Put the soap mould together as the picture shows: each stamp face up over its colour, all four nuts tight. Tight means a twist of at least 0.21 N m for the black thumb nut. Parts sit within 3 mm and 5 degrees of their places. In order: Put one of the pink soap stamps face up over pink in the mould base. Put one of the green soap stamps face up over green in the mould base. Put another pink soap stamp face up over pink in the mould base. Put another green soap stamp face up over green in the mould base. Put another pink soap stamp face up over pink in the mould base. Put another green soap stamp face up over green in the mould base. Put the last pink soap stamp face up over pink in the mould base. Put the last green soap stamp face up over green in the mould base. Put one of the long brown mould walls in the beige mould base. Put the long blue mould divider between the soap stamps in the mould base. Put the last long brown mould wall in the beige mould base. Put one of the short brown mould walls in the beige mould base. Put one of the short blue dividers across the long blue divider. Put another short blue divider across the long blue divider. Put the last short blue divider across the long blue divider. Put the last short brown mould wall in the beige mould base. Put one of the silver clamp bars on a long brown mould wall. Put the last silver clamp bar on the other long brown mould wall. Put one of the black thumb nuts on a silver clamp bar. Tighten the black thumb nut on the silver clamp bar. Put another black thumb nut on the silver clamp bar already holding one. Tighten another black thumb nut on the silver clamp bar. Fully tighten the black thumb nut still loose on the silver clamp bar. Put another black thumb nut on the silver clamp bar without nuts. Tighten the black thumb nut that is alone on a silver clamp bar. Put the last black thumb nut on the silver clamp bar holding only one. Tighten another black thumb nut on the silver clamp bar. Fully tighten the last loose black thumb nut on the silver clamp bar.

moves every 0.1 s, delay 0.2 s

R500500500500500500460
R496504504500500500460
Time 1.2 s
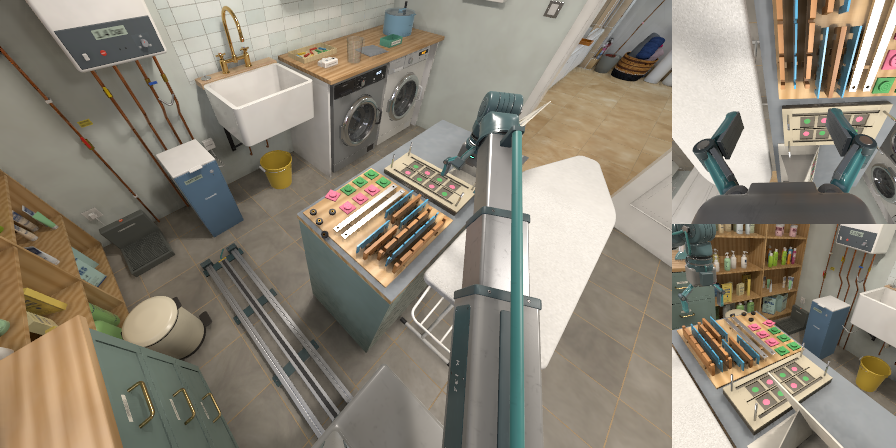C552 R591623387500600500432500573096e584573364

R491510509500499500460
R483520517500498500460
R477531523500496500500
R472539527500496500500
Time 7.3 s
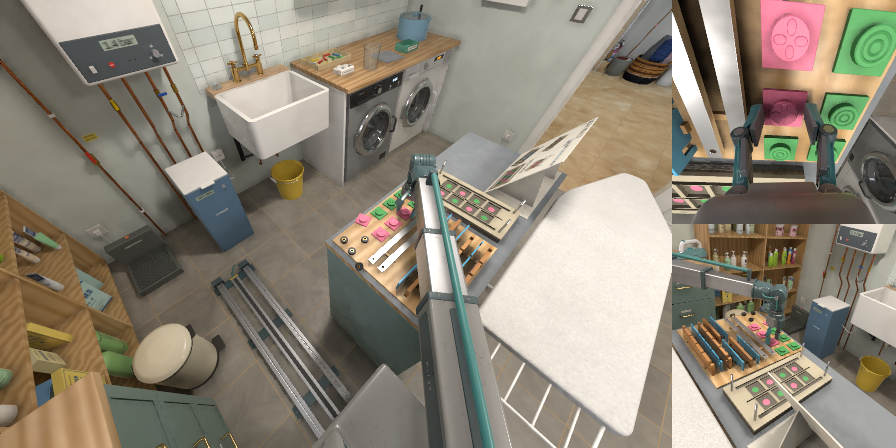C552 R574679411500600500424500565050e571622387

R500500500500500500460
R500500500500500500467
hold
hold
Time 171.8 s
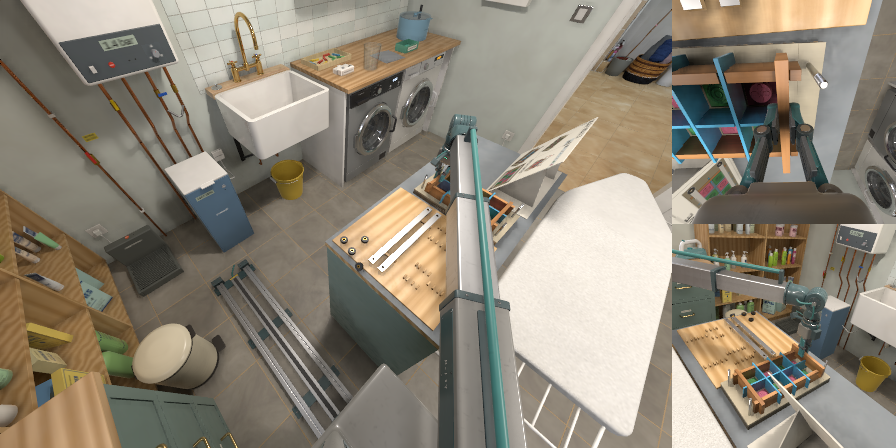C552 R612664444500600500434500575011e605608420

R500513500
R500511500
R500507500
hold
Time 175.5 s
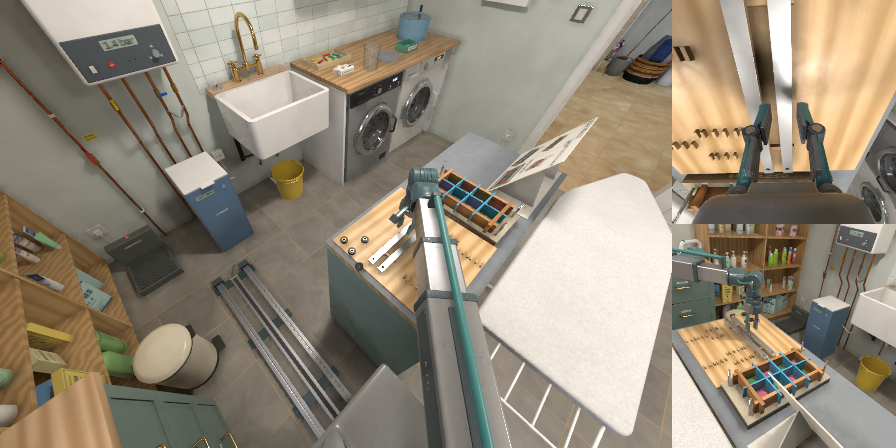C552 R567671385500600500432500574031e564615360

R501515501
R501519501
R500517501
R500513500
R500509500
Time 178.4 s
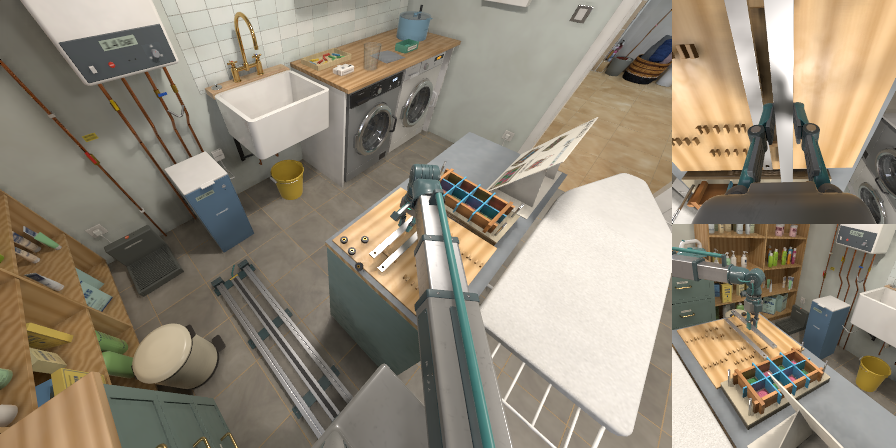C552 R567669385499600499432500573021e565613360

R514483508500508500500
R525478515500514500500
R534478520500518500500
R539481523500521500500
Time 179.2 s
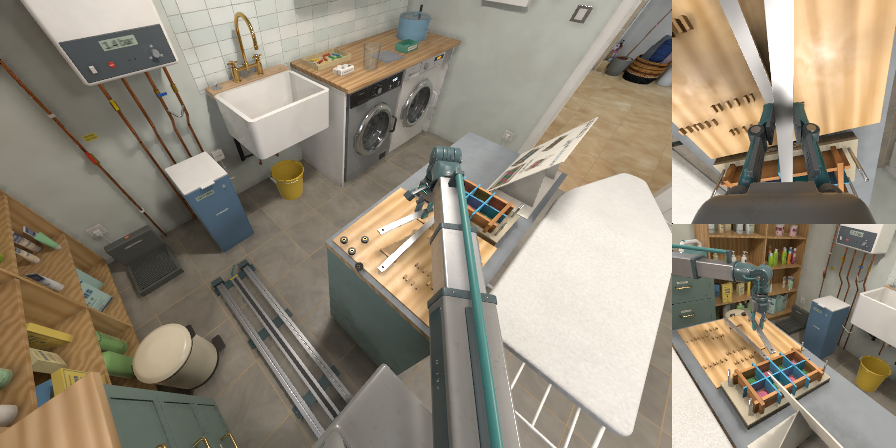C552 R583659394499600499457500590021e577605369

R541490524501522500500
R541491524501523500500
R541492525500523500500
R541492525500522500500
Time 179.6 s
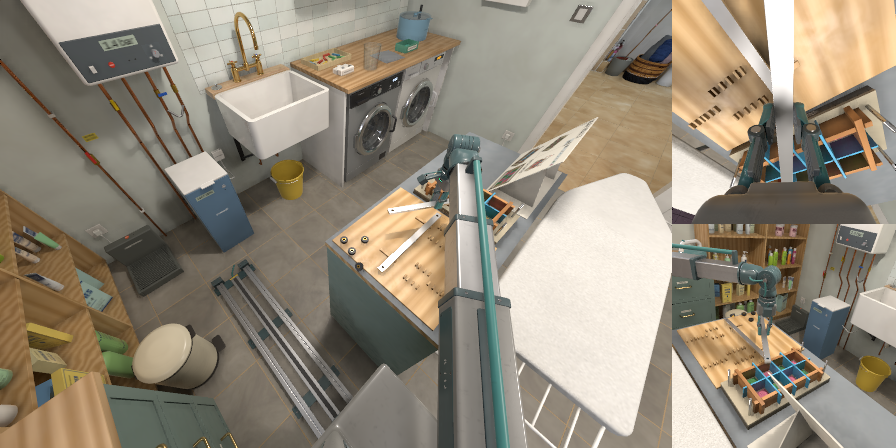C552 R597656403499600500482500598021e590602377

R541493525500522500500
R541494524500522500500
R540494524500522500500
R541495524500522500500
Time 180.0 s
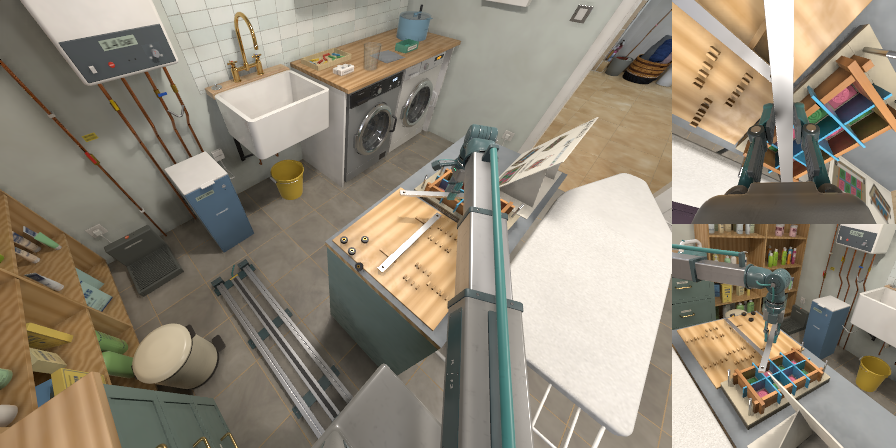C552 R611654411499600500510500600021e603599386

R540495524500522499500
R541496524500523499500
R541497524500523500500
R541499524500522500500
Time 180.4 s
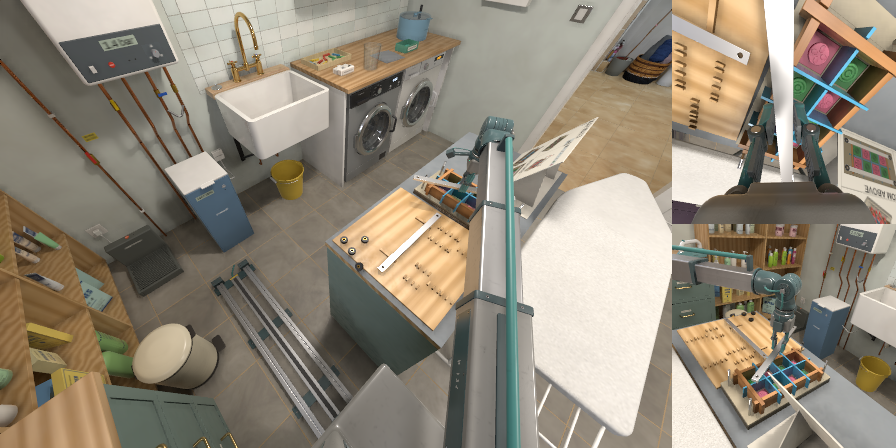C552 R623652418499600500533500595021e615598395

R541500524500522500500
R540502524500522500500
R538504523500521500500
R532508519501517500500
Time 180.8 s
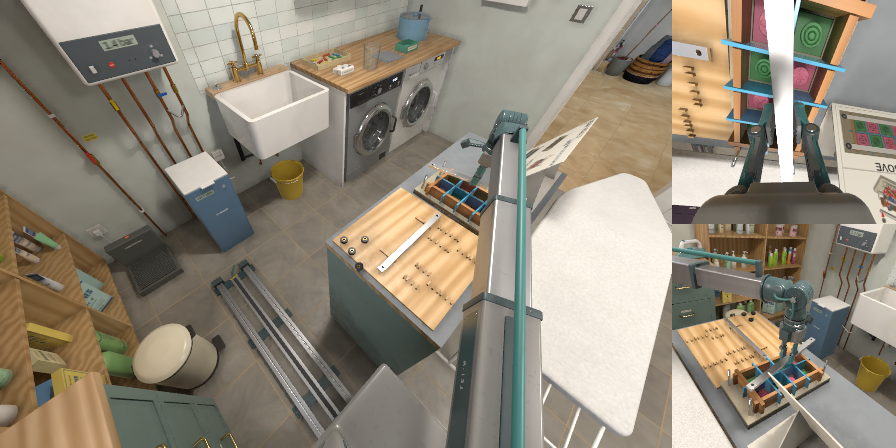C552 R639652428499600500560501580021e628597404

R523511514501513500500
R512509507
R505504503
hold
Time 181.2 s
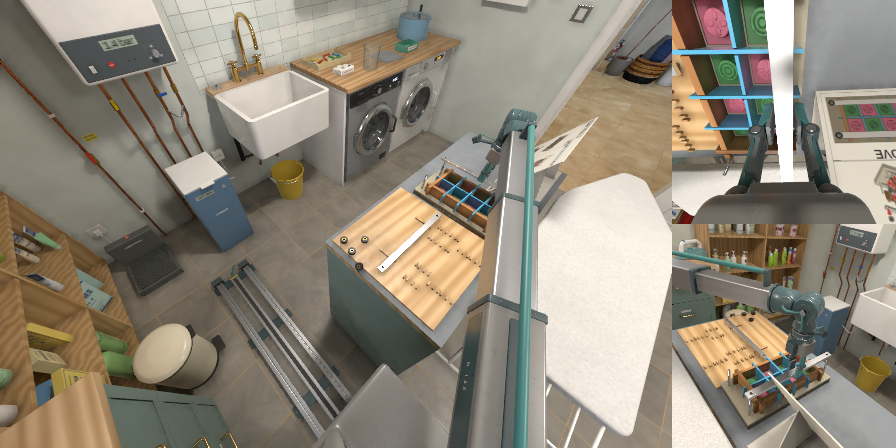C552 R650655434499600501575500567021e639599411

hold
R500501500500500499500
R501503499
R500505499
R500505500
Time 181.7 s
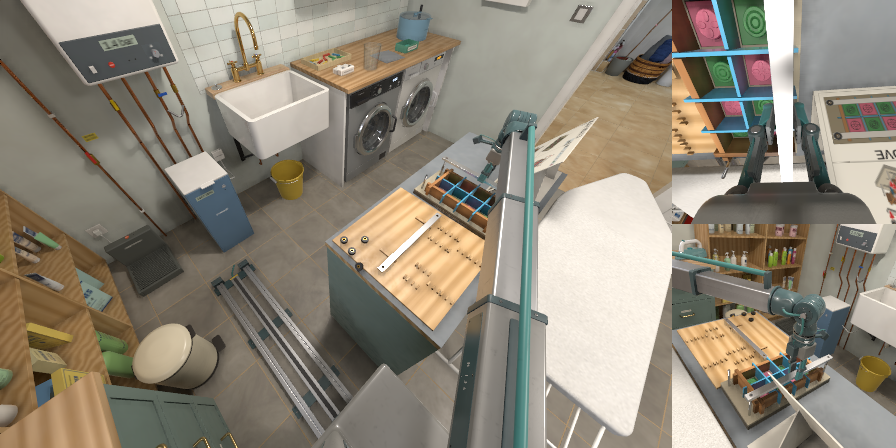C552 R650656434499600501575500566021e641601411

R500506500
R500506500
hold
hold
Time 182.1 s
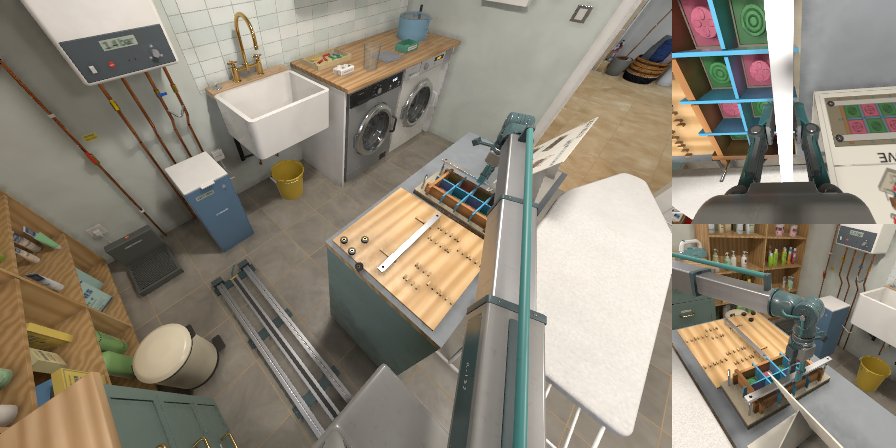C552 R651658434500600501575500566021e640602411

R500500500
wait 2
R500505500
R500510500
R500513500
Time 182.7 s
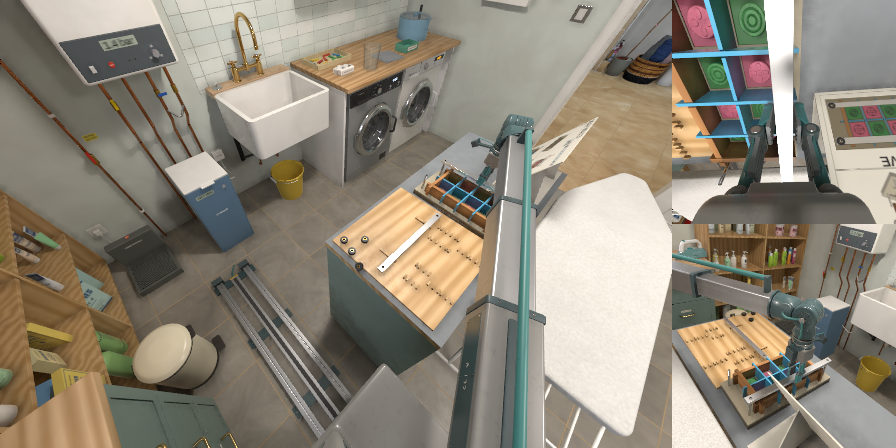C552 R651659434500600501575500566021e640604411

R500512500
R500509499
R500506499
R500503500
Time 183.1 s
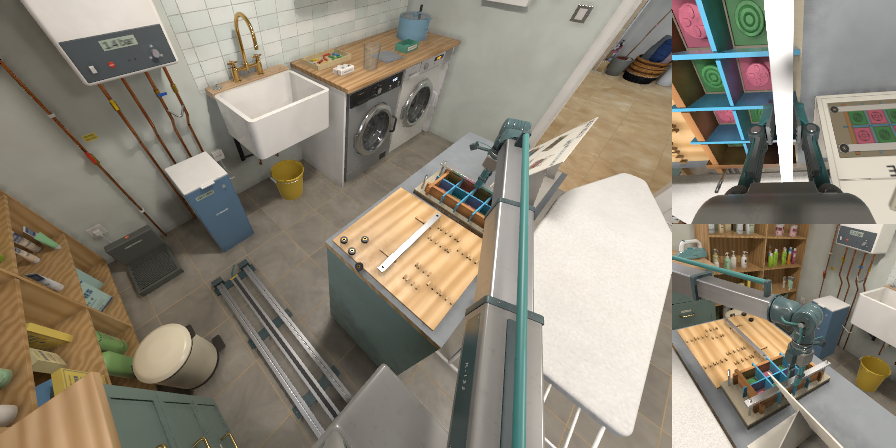C552 R651663434499600501575500566021e640607411

hold
hold
hold
R500500500500500500514
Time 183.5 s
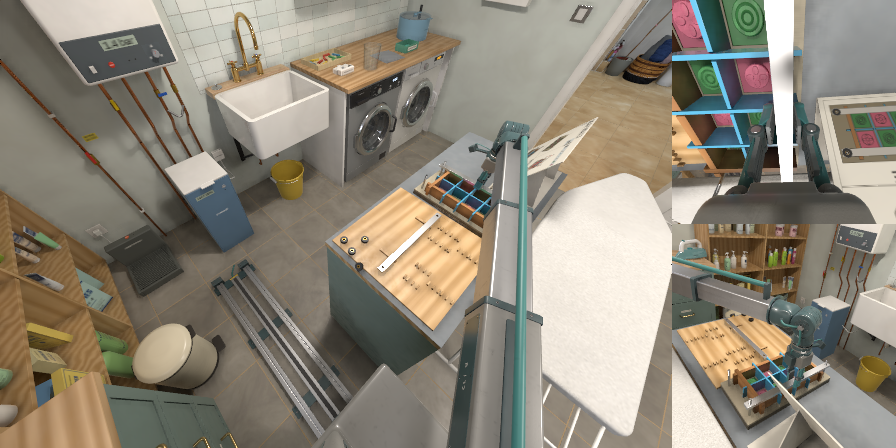C552 R651665434500600501575500566021e640609411

R500500500500500500509
hold
hold
R499494499
R498484498500499500500
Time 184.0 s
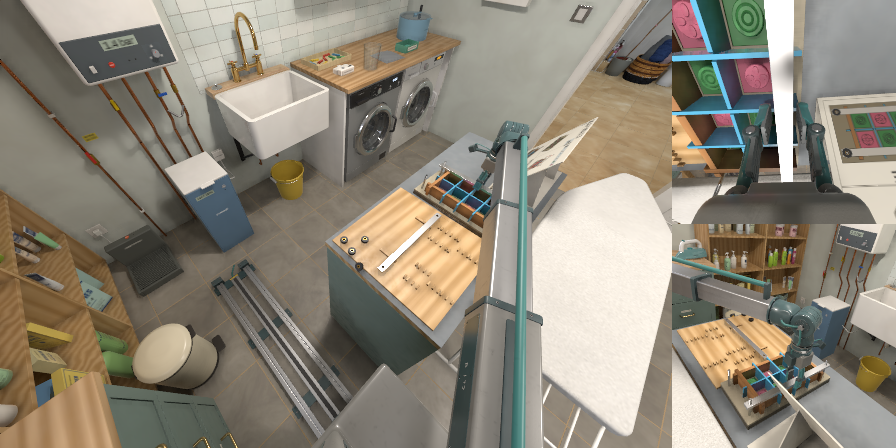C552 R651665434500600501575500566030e640609411

R489476491500493500500
R473475480500484500500
R457482468500475500500
R447490460500469500500
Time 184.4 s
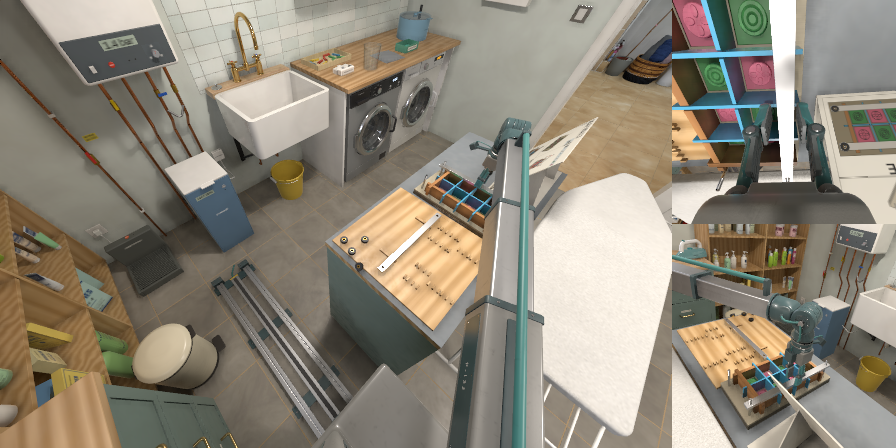C552 R650660434500600501574500567030e639605410

R444497458500466500500
R444501457500466500500
R444504457499466500500
R444505457499466500500
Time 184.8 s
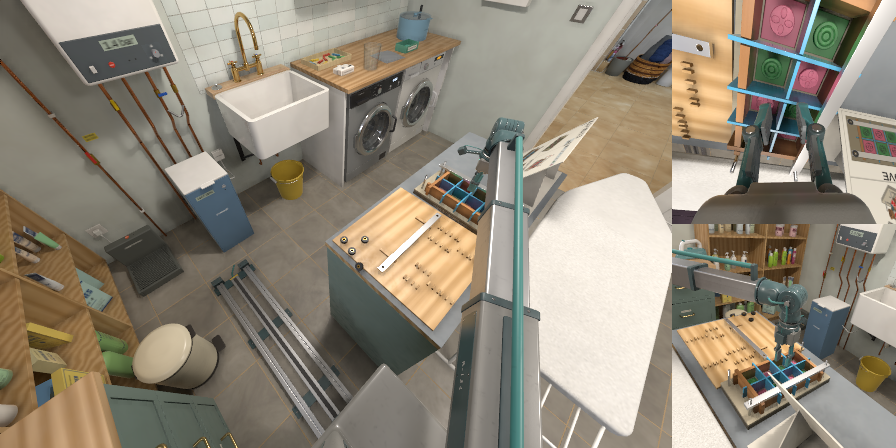C552 R634656422500600501548499588030e624601398

R444507457499466500500
R444509458500466500500
R444510458500466500500
R444512458500466500500
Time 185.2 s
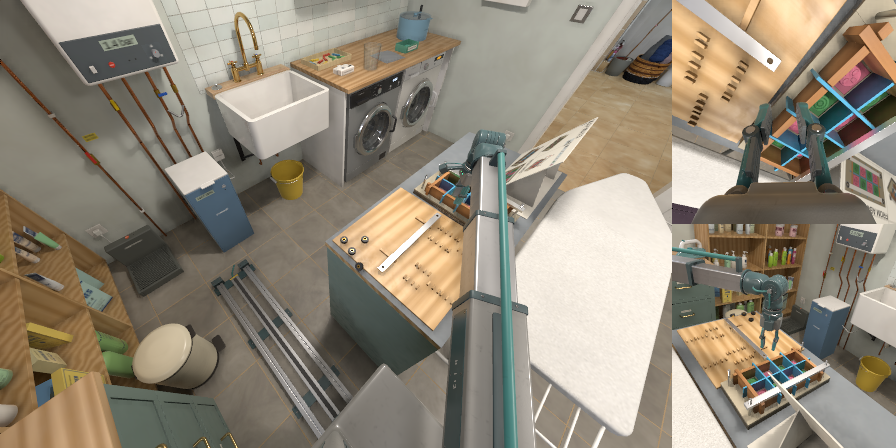C552 R614657407500600500509500600030e606602383

R444513458500467500500
R445515458500467500500
R448517461500469501500
R454519465499472501500
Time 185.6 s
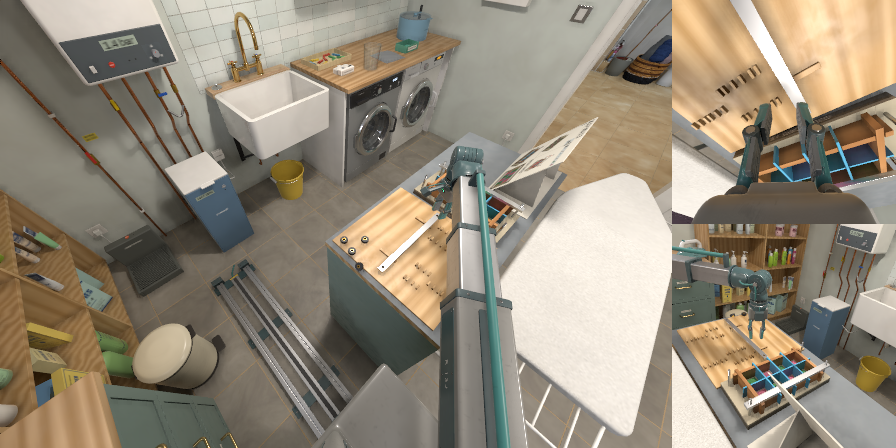C552 R595661392500600500469500595030e588606368

R464519472499478501500
R474518480499484500500
R484515488500491500500
hold
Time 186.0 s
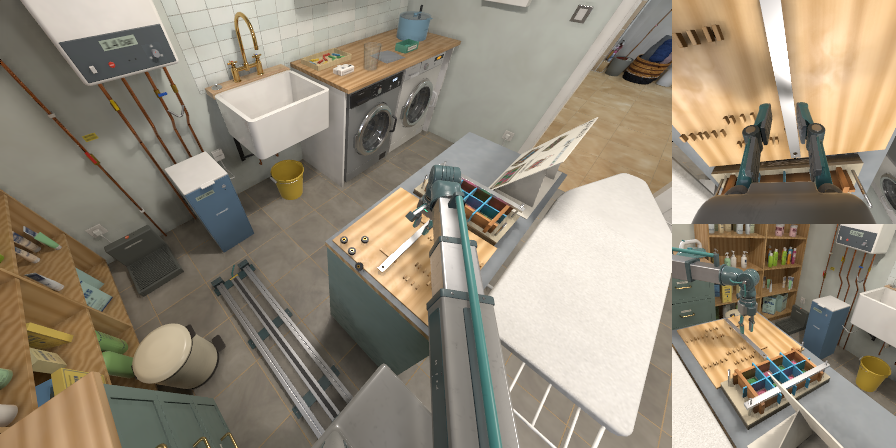C552 R578667380500600500439500579030e574612355

hold
hold
R500500500
hold
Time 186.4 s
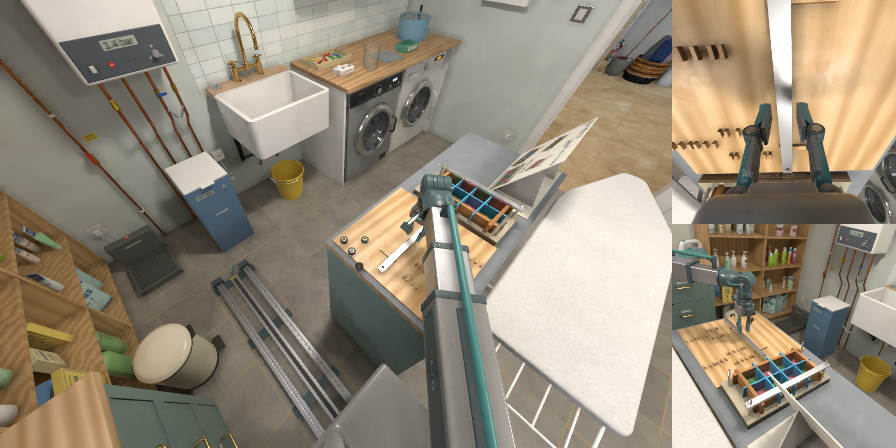C552 R574671377500600500432500574030e570615352

R500504500500499500500
R500511501
R500517501
R500518501
R500515500
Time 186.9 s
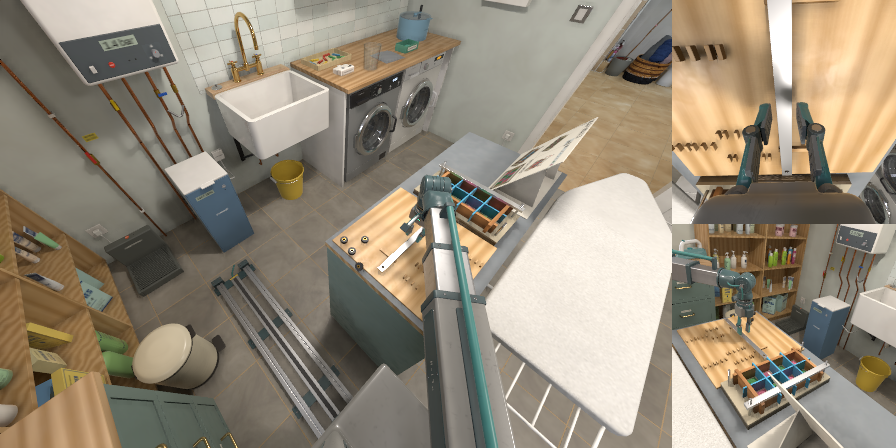C552 R574673377500600500432500573030e570616352

R500511500
R500507500
hold
hold
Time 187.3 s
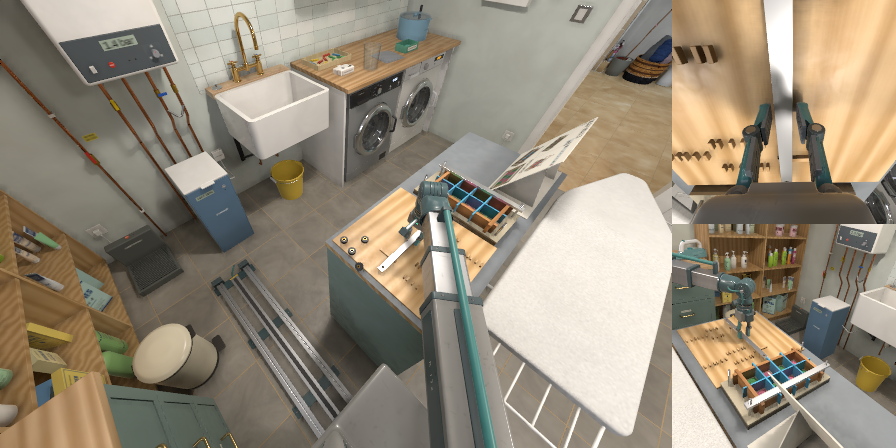C552 R574678377500600500432500573030e570621352

hold
R500500500500500500470
hold
hold
hold
